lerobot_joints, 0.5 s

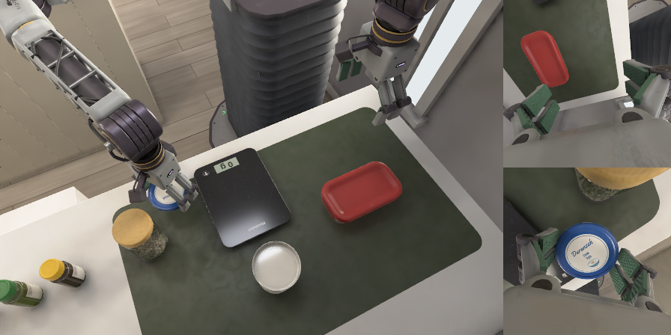R joints 19 86 -27 111 83 -83 77, 464 -486 67, 1 0 -100, -82 -58 -1, 96. L joints 98 15 -89 89 -82 93 -16, 526 -60 220, 0 0 -100, -100 0 0, 112. Torso joints 331. Camera 824 -425 712, -45 18 -88, 42 91 -4
{"right_j1.pos": 18.8, "right_j2.pos": 86.1, "right_j3.pos": -27.2, "right_j4.pos": 110.6, "right_j5.pos": 83.2, "right_j6.pos": -82.9, "right_j7.pos": 77.3, "right_grip.pos": 85, "left_j1.pos": 98.4, "left_j2.pos": 15.3, "left_j3.pos": -89.3, "left_j4.pos": 89.5, "left_j5.pos": -82.1, "left_j6.pos": 92.7, "left_j7.pos": -15.5, "left_grip.pos": 100, "t1.pos": 331.1}

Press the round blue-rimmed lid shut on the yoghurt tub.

{"right_j1.pos": 23.6, "right_j2.pos": 78.4, "right_j3.pos": -26.4, "right_j4.pos": 108.2, "right_j5.pos": 78.7, "right_j6.pos": -90.7, "right_j7.pos": 77.8, "right_grip.pos": 75, "left_j1.pos": 98.4, "left_j2.pos": 15.4, "left_j3.pos": -89.2, "left_j4.pos": 89.6, "left_j5.pos": -82.1, "left_j6.pos": 92.7, "left_j7.pos": -15.4, "left_grip.pos": 100, "t1.pos": 331.1}
